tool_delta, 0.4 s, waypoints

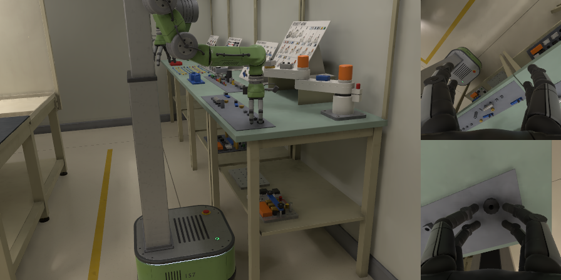R 172 391 1486, 0 100 0, -12 0 -99, 41, tips 18 -28 146, 18 28 146, -18 29 147, -18 -29 146. L -266 204 2098, 0 100 0, 52 0 85, 126, tips 18 74 147, 18 -74 147, -18 -74 147, -18 74 147. Base. Camera 1196, -1 30 95, 100 4 0

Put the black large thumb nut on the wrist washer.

R500500504500500500495t500505500i500495500m500495500r500505500 L500500500 B500500500
